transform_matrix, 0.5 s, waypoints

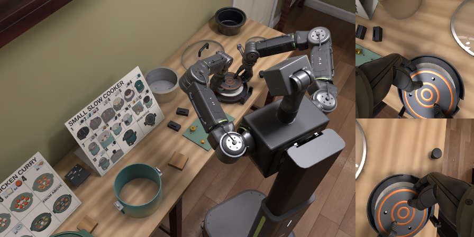R 531 -170 70, 16 61 -77, -5 -78 -63, 17, tips 12 24 104, 17 56 105, 4 51 105, -11 53 103, -24 52 92. L 538 -79 69, 5 -61 -79, -10 -79 60, 18, tips 13 -22 104, 18 -56 106, 3 -51 106, -10 -53 102, -24 -50 92. Base. Camera -435 696 1399, 53 -29 -80, -48 -88 0
right matrix: 0.986 -0.048 0.161 0.531 -0.138 -0.779 0.612 -0.170 0.096 -0.625 -0.775 0.070; gripper: 0.017; thumb: 0.012 0.024 0.104; index: 0.017 0.056 0.105; middle: 0.004 0.051 0.105; ring: -0.011 0.053 0.103; little: -0.024 0.052 0.092
left matrix: 0.994 -0.096 0.048 0.538 -0.047 -0.793 -0.607 -0.079 0.096 0.601 -0.793 0.069; gripper: 0.018; thumb: 0.013 -0.022 0.104; index: 0.018 -0.056 0.106; middle: 0.003 -0.051 0.106; ring: -0.010 -0.053 0.102; little: -0.024 -0.050 0.092
base: 0.000 0.000 0.000

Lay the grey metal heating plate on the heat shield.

right matrix: 0.986 -0.047 0.161 0.531 -0.136 -0.785 0.604 -0.171 0.098 -0.617 -0.781 0.058; gripper: 0.002; thumb: 0.011 0.035 0.102; index: 0.017 0.046 0.102; middle: 0.003 0.045 0.103; ring: -0.010 0.049 0.102; little: -0.024 0.052 0.091
left matrix: 0.994 -0.099 0.048 0.537 -0.052 -0.804 -0.592 -0.079 0.097 0.586 -0.804 0.056; gripper: 0.003; thumb: 0.012 -0.037 0.100; index: 0.018 -0.044 0.103; middle: 0.003 -0.047 0.103; ring: -0.010 -0.049 0.100; little: -0.023 -0.049 0.091
